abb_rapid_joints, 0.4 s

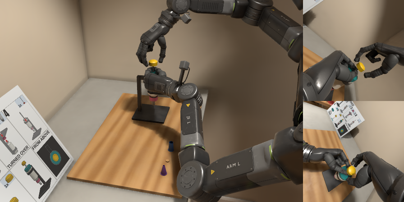R joints 117 45 -100 82 109 -61 -10, 588 -197 244, 0 -2 -100, 70 71 -1, 43, tips 14 17 124, 24 76 126, 7 76 125, -10 40 66, -21 40 59. L joints 53 -1 -61 90 -27 -48 151, 585 -190 212, 47 -88 0, -88 -47 0, 0, tips 15 -38 123, 16 -54 126, 6 -45 63, -10 -43 56, -22 -41 51. Torso joints 224. Base. Camera 154 815 700, 35 -80 -49, -92 -40 -1
T_ROB_R: MoveAbsJ [116.8,45.0,-100.0,82.5,108.6,-60.7,-9.6], vmax, fine, tool0;
T_ROB_R: g_MoveTo 43.4;
T_ROB_R: Set_thumb [14.4,17.5,124.3];
T_ROB_R: Set_index [23.6,75.8,125.6];
T_ROB_R: Set_middle [6.7,76.0,125.4];
T_ROB_R: Set_ring [-10.1,40.4,66.0];
T_ROB_R: Set_little [-21.2,39.5,59.3];
T_ROB_L: MoveAbsJ [53.0,-1.1,-60.5,89.5,-26.9,-47.9,150.5], vmax, fine, tool0;
T_ROB_L: g_MoveTo 0.0;
T_ROB_L: Set_thumb [15.4,-37.6,123.4];
T_ROB_L: Set_index [16.4,-53.8,125.7];
T_ROB_L: Set_middle [6.2,-44.9,63.0];
T_ROB_L: Set_ring [-10.2,-42.6,56.1];
T_ROB_L: Set_little [-21.9,-41.5,51.3];
Set_torso [223.8];
Set_base [0.0,0.0,0.0];

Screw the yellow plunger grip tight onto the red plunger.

T_ROB_R: MoveAbsJ [111.6,42.3,-93.5,73.2,117.7,-68.8,-33.6], vmax, fine, tool0;
T_ROB_R: g_MoveTo 43.9;
T_ROB_R: Set_thumb [14.5,17.6,124.3];
T_ROB_R: Set_index [23.6,75.9,125.6];
T_ROB_R: Set_ring [-10.2,40.4,65.4];
T_ROB_R: Set_little [-20.8,39.5,59.3];
T_ROB_L: g_MoveTo 0.4;
T_ROB_L: Set_thumb [18.4,-63.8,110.9];
T_ROB_L: Set_index [21.7,-26.6,111.6];
T_ROB_L: Set_middle [6.1,-44.8,62.8];
T_ROB_L: Set_ring [-10.7,-42.1,56.4];
T_ROB_L: Set_little [-21.2,-40.7,51.4];
Set_base [-0.1,-0.2,0.0];
